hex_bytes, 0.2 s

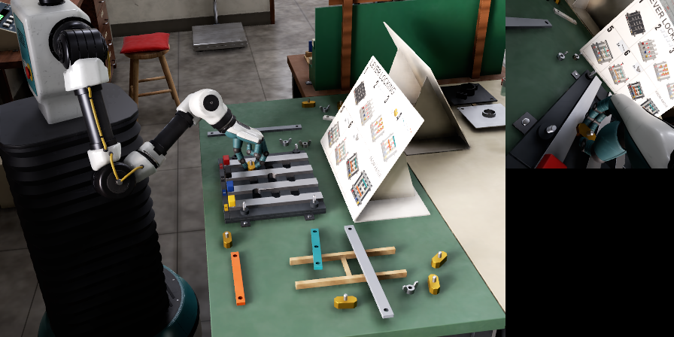R -48 844 1450, 5 99 -16, 98 -2 20, 15, tips 16 31 124, 24 61 125, 7 60 125, -10 43 56, -22 42 51. Base. Camera 877, -3 51 86, 100 5 0

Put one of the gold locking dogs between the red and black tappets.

8057FD8237FD80C802FFA80F80A80180280C800800800800800800800800800800800800800
